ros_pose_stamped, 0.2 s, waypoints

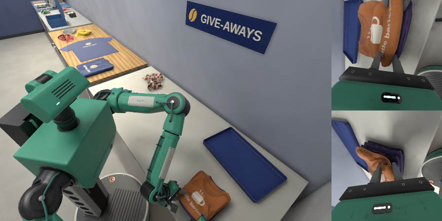R 617 -140 89, 26 63 -73, -51 -55 -66, 31. L 519 -50 87, 61 30 -73, -52 -55 -66, 32. Base. Camera 499 -371 950, -12 72 -69, 99 16 0
right_pose: {position: {x: 0.6171, y: -0.1401, z: 0.0891}, orientation: {x: -0.881, y: 0.300, z: -0.021, w: 0.366}}
right_gripper: {position: 0.0315}
left_pose: {position: {x: 0.5195, y: -0.0502, z: 0.0867}, orientation: {x: -0.849, y: 0.381, z: -0.232, w: 0.282}}
left_gripper: {position: 0.0325}
base: {forward: 0.0000, left: 0.0000, turn_left: 0.000}

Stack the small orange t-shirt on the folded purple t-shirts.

right_pose: {position: {x: 0.6097, y: -0.1487, z: 0.0930}, orientation: {x: -0.882, y: 0.301, z: -0.018, w: 0.363}}
right_gripper: {position: 0.0316}
left_pose: {position: {x: 0.5114, y: -0.0581, z: 0.0909}, orientation: {x: -0.849, y: 0.381, z: -0.232, w: 0.282}}
base: {forward: 0.0000, left: -0.0001, turn_left: 0.000}
